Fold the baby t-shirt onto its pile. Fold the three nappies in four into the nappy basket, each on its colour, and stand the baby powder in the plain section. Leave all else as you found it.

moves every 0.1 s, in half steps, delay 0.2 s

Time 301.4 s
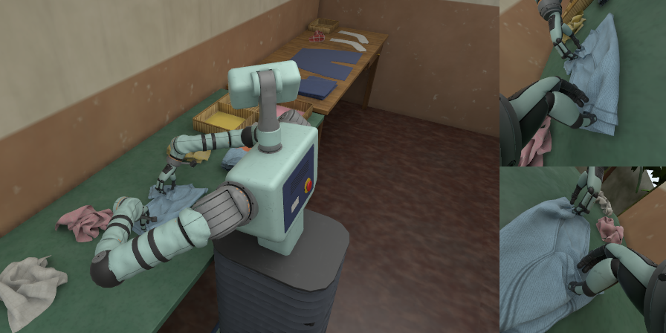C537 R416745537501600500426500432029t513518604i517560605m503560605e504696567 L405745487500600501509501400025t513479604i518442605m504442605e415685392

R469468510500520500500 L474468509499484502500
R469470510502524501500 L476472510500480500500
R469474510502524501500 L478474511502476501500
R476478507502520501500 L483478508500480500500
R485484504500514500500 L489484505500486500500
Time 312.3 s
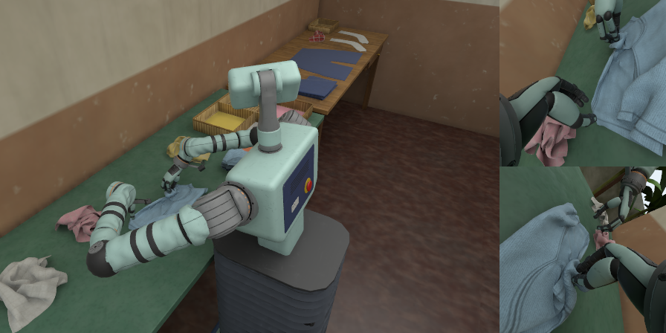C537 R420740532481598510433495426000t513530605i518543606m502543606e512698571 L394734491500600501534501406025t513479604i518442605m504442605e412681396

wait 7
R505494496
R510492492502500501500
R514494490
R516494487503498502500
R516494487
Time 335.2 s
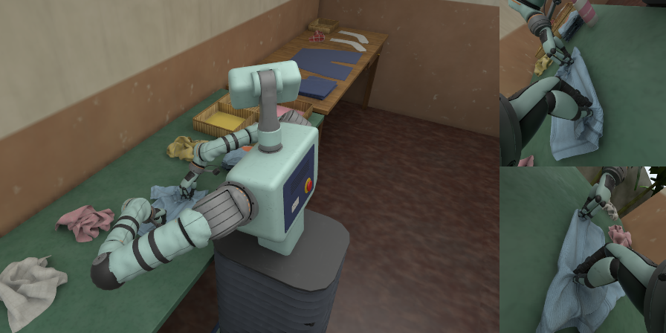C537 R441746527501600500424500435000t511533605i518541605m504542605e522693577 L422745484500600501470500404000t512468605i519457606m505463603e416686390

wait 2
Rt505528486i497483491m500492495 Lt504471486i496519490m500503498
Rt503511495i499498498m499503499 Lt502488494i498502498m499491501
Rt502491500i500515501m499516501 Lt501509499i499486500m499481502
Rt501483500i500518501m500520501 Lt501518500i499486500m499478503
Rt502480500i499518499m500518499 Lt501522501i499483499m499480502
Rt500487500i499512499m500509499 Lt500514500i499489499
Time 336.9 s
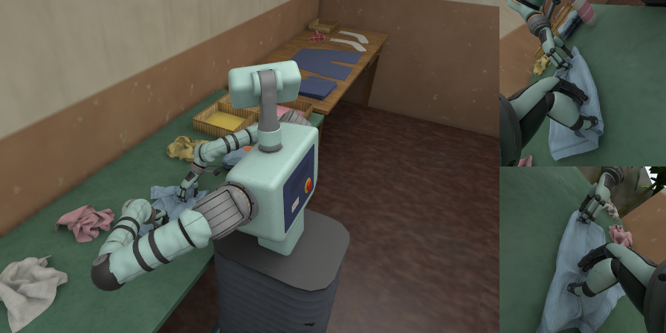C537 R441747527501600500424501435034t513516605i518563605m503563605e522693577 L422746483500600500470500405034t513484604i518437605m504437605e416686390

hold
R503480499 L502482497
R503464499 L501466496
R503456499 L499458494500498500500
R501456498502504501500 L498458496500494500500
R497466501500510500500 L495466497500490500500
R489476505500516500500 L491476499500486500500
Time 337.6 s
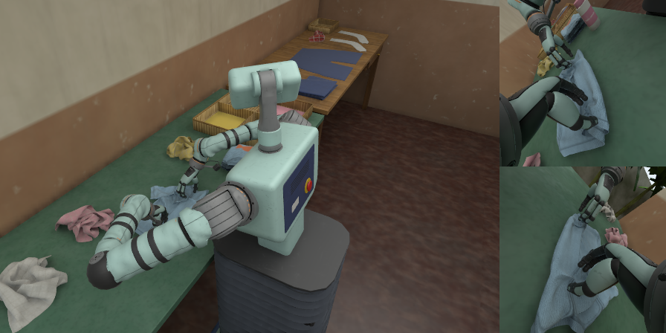C537 R441739527501600500423501436034t513516605i518563605m503563605e521690579 L422739483500600500472500404034t513484604i518437605m504437605e415683389

R480480508500520500500 L488480499502482501500
R470484511500520500500 L486480500500482500500
R458488515499520502500 L482482502501482498500
R450488519499520502500 L481486504500482500500
R443488524502520501500 L478488504500482500500
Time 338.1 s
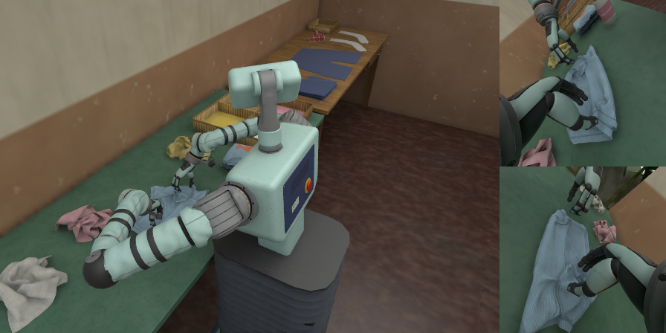C537 R436734529501600500414501449034t513516605i518563605m503563605e519688580 L418733483500600501486501401034t513484604i518437605m504437605e414679387

R434490525502520501500 L472488505500482500500
R426492527502520501500 L469490506500482500500
R422492529502520501500 L469494506502484501500
R435494524502516501500 L475496505502488501500
R454496517501512503500 L482496505500490500500
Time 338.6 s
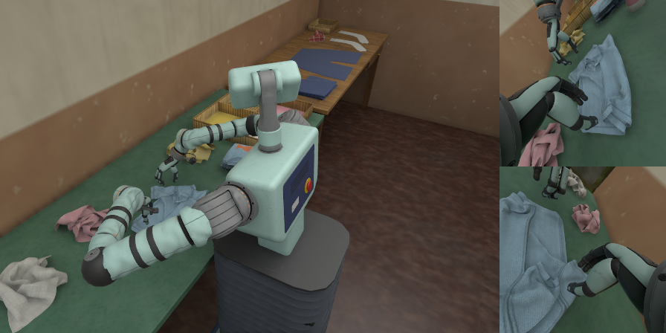C537 R417732536501600500406501466034t513516605i518563605m503563605e507687575 L410731484500600501503501400034t513484604i518437605m504437605e413678387

R477496509 L492496502
L500496500
hold
R503498499500500500500
hold
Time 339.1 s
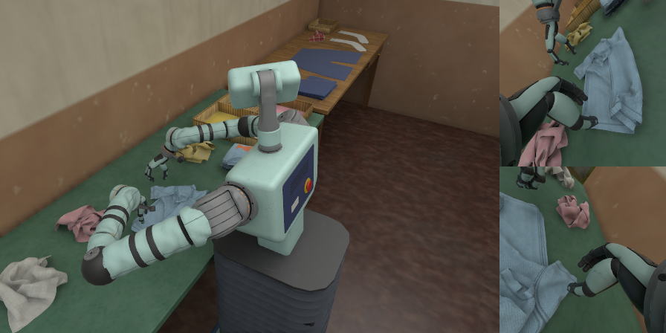C537 R408732539500600500404500473034t513516605i518563605m503563605e500687572 L406731485500600501509501400034t513484604i518437605m504437605e413678388

hold
R497506498500504500500t500502500i500498500m500498500
R493518495500506500500t500506499m500499500
R491530496500508500500t500502500m500498500
R488538497502512501500t500506499i500497500
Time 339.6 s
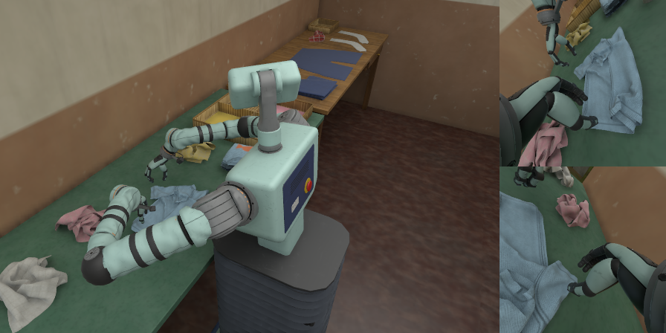C537 R408734539500600499403500475033t513516605i518562605m503562605e499687571 L406731485500600501509501400034t513484604i518437605m504437605e413678388

R486542493502512501500t500499500i500499500
R486540493500512500500
R489532495500510500500i500501500
R495520497502506501500
R498508499502504501500
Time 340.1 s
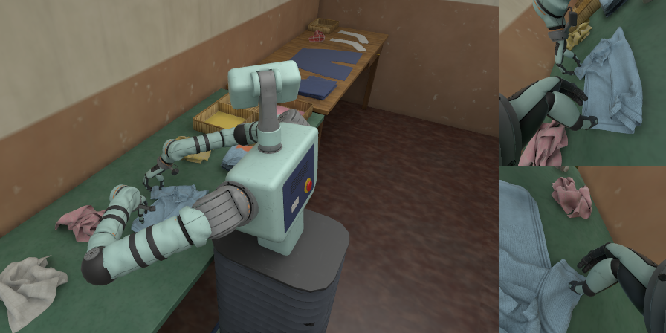C537 R404745538501600499401501485028t513519604i518560605m503560605e496693565 L406731485500600501509501400034t513484604i518437605m504437605e413678388

hold
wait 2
R503498499
R503500499
R503502499
R503502499
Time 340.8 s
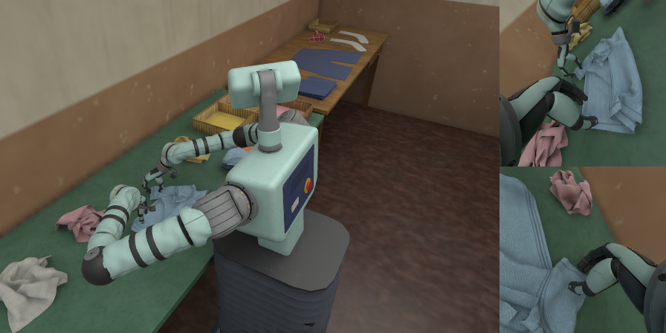C537 R403747538501600500401501487029t513518604i518560605m503560605e496694563 L406731485500600501509501400034t513484604i518437605m504437605e413678388

R503502499
R503502499
R503502499
R501502498
R501502498
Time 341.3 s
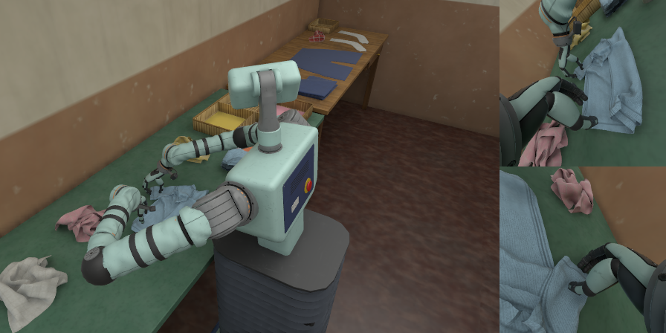C537 R403748538501600500401501487029t513518604i518560605m503560605e496695563 L406731485500600501509501400034t513484604i518437605m504437605e413678388

R503502499
hold
hold
Rt500504500i500496500m500496500
hold
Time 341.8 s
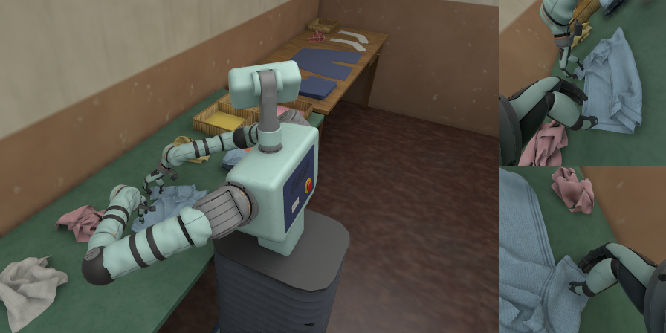C537 R403749538501600500401501487029t513518604i518560605m503560605e496695562 L406731485500600501509501400034t513484604i518437605m504437605e413678388

Ri500496500m500496500
Rt500504500i500495500m500496500
Rt500504500m500496500
Ri500495500m500496500
Rt500504500i500495500m500496500
Rt500504500i500495500m500496500
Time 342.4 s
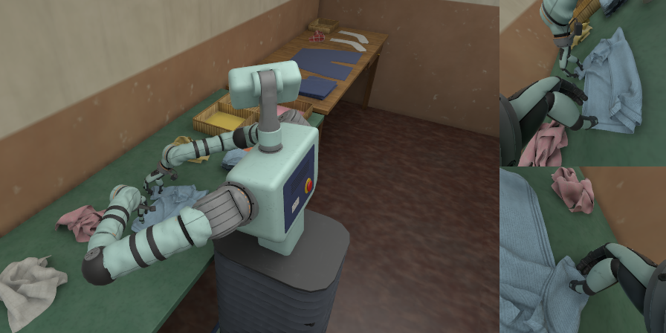C537 R403749538501600500401501487020t512522604i518554605m503554605e496695562 L406731485500600501509501400034t513484604i518437605m504437605e413678388

Rt500505500i500495500m500496500
Ri500495500m500496501
Rt501505500i500495500m500496501
Rt501506500i500494500m500495500
Ri500494499m500495500
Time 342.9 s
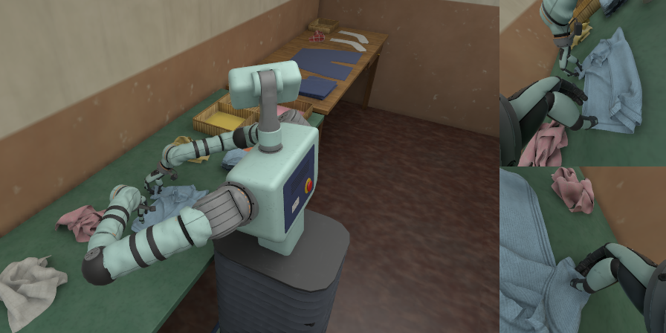C537 R403749538501600500401501487011t512525605i518548606m503549605e496695562 L406731485500600501509501400034t513484604i518437605m504437605e413678388

Rt500507500i500493499m500494500
Rt500502499i500494498m500495500
R502502501m500494499
R502502501t501509498m500498499
Rt502514496i499496498m501498498
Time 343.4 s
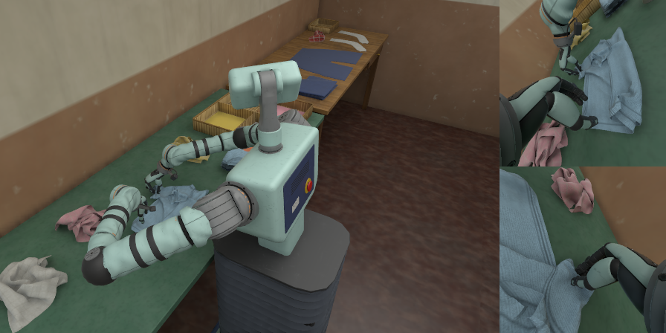C537 R403749538501600500401501487002t512527606i518541605m503542606e496695563 L406731485500600501509501400034t513484604i518437605m504437605e413678388

Rt502517496i499495498m501498498
hold
hold
hold
R503492499500506500500
R506486499499512502500t503522492i499489495m500494497
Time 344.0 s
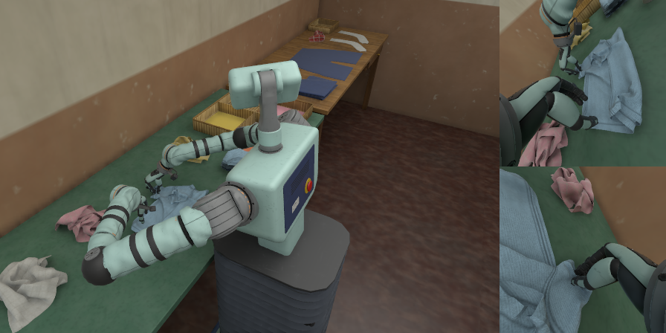C537 R403749538501600500401501487000t512528605i518540605m504541605e496695563 L406731485500600501509501400034t513484604i518437605m504437605e413678388

R511480495499518504500t504531486i498483491m500491495
R515472493501524506500t505533484i498481490m501490495
R516470491502526504500
R518474491501526503500i498480489
R522476489501526503500t505533484m502491495
